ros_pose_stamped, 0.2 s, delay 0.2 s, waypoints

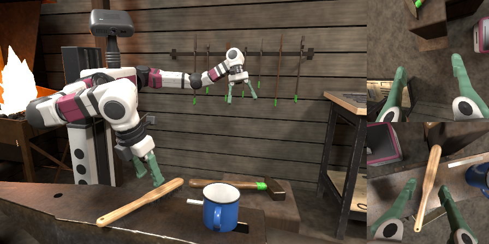R 411 -476 889, 17 31 -94, 89 -46 1, 52. L 614 134 984, 23 -34 -91, -97 -11 -21, 100. Camera 639 -986 1185, -25 93 -27, 97 26 0
right_pose: {position: {x: 0.4107, y: -0.4758, z: 0.8887}, orientation: {x: -0.841, y: -0.511, z: -0.153, w: 0.089}}
right_gripper: {position: 0.0516}
left_pose: {position: {x: 0.6143, y: 0.1337, z: 0.9845}, orientation: {x: 0.717, y: -0.664, z: 0.205, w: 0.047}}
left_gripper: {position: 0.1000}

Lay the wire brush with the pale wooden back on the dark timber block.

right_pose: {position: {x: 0.4022, y: -0.4874, z: 0.8891}, orientation: {x: -0.842, y: -0.511, z: -0.150, w: 0.090}}
left_pose: {position: {x: 0.6149, y: 0.1348, z: 0.9844}, orientation: {x: 0.715, y: -0.668, z: 0.202, w: 0.047}}
